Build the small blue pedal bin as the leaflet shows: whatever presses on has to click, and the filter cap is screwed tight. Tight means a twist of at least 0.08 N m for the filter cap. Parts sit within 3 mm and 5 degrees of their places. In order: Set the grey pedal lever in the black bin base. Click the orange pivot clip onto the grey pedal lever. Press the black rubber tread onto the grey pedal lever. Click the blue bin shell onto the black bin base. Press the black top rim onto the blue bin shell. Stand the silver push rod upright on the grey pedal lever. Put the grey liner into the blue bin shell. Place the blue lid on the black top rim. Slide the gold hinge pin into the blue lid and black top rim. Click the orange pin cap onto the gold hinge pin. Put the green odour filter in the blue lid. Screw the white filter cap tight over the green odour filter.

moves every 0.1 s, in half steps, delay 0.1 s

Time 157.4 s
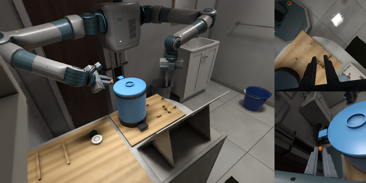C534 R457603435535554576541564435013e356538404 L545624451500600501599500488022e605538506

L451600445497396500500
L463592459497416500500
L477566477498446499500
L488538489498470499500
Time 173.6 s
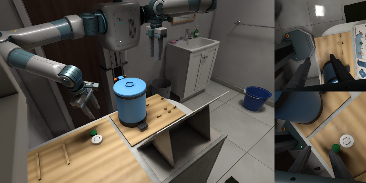C534 R436633396509597520470522407056e354538406 L527582466500600500553500415060e603516505

R481562463470520513500 L683474576
R490530483484510505500 L682478578
R496510495 L678482580
L665488577e535518675
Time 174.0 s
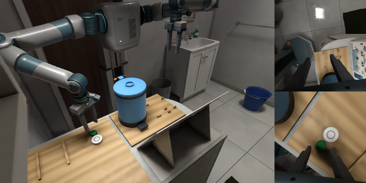C534 R432645388501600501456501410056e357539403 L554578477499600500553500415060e617518535

L639502565
L605512550
L564512531
L534508515
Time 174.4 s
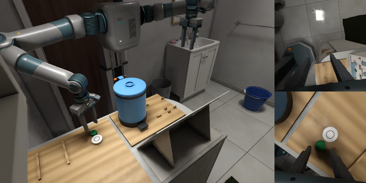C534 R432645388501600500455500411056e357539403 L577577487499600500553500415060e622521559

hold
hold
hold
hold
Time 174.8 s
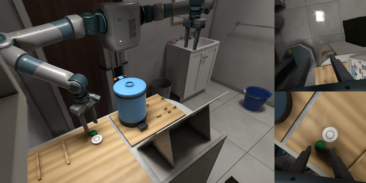C534 R432645388501600500455500411056e357539403 L581578489500600500553501415060e622522562

R500524503
R500548503500502500500
R500564503
R500564503
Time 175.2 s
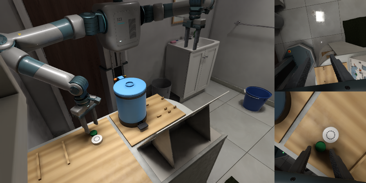C534 R432649388500600500455500411056e358540402 L581578489500600501553500415060e622522562

R500548503
R500532503
hold
R500506503500500500460 L499498504
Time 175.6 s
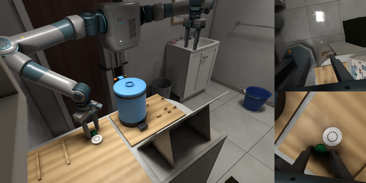C534 R432657388500600500454501411056e361542400 L581578489500600501553500415060e622522562

R500502503500500500460
R500500503500500500460
R500500503500500500490
R500494500500500500490
R498466499500500500490
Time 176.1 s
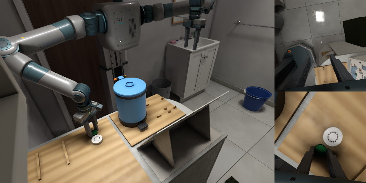C534 R432658388500600500454500411038e362543399 L581578489500600501553500415060e622522562

R496428495
R498382496
R504348501
R514328511
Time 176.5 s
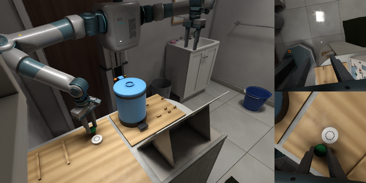C534 R432647387501600500454500411038e358540402 L581578489500600501553500415060e622522562

R525322519
R547328533
R568340546
R590356556e568474444 Le500504497
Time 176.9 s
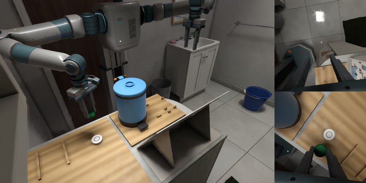C534 R436621390501600500454500411038e353536406 L581578489500600501553500415060e622522562

R607370564
R623386573
R632400580
R640416586
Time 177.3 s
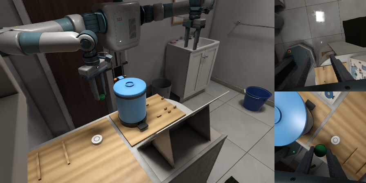C534 R453601399501600500454500411038e365532397 L581578489500600501553500415060e622522562

R644428589e686448420
R640450586e686452433
R632474580e681460449
R603506563
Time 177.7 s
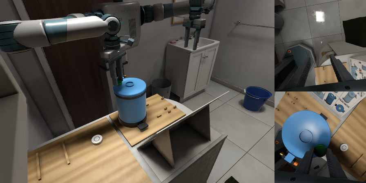C534 R474591412500600500454500411038e391525384 L581578489500600501553500415060e622522562

R569528545
R536530525
R516520512
hold
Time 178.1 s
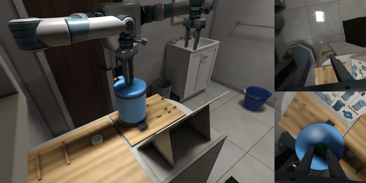C534 R485594418500600500454500411038e410523379 L582579489500600501553500415060e622522562

hold
hold
hold
R496500502
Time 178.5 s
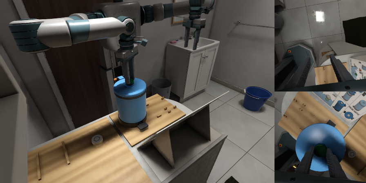C534 R486595419500600500454501411038e411524379 L581578489500600501553500415060e622522562

R492500504497498500500
hold
hold
R496500502500500500500
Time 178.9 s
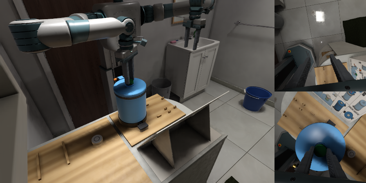C534 R485595419500600500455500411038e411524379 L581578489500600501553500415060e622522562

hold
hold
hold
hold
hold
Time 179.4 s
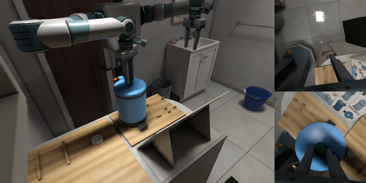C534 R485595419500600500455500411038e410524379 L581578489500600501553500415060e622522562

hold
R496498502
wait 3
R499498502
hold
hold
R499500502
R500504503
R499508502
R498512503
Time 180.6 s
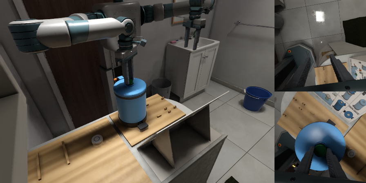C534 R485596419500600500455500411038e410524379 L581578489500600501553500415060e622522562

R498514503
R498512503
hold
hold
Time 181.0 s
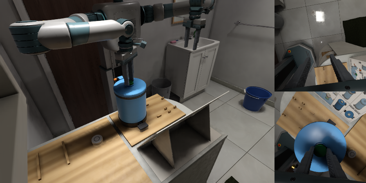C534 R485598419500600500455500411038e410526379 L581578489500600501553500415060e622522562

hold
hold
R499498502500500500515
R499498502500500500512
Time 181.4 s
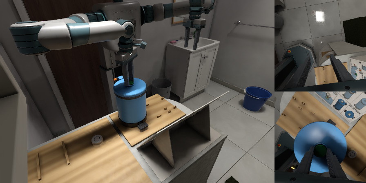C534 R485598419500600500455500411040e410526379 L581578489500600501553500415060e622522562

hold
hold
R497490500
R496460499500496500500
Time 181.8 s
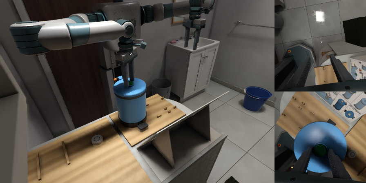C534 R485598419500600500455500411050e410526379 L581578489500600501553500415060e622522562

R482438487500486500500
R453440459500458500500
R422462431500432500500
R398502413500414500500e351524538
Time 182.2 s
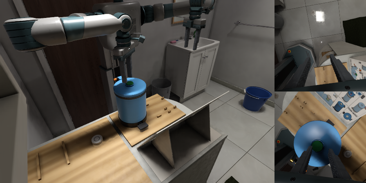C534 R483591417500600500461500408050e406523380 L582578489500600501553500415060e622522562

R385536403500406500524e345538548
R384568402500402500500e355544556
R385590403500402500500e364544560
R388606410497404500500
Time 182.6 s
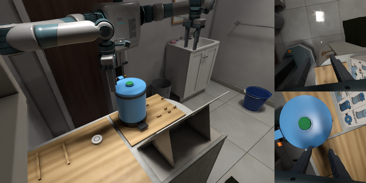C534 R467594403501600501507501400050e383528386 L581578489500600500553500415060e622522563

R391618415497406500500
R398628420497412500500
R407636424497420500500
R426646429497432500500
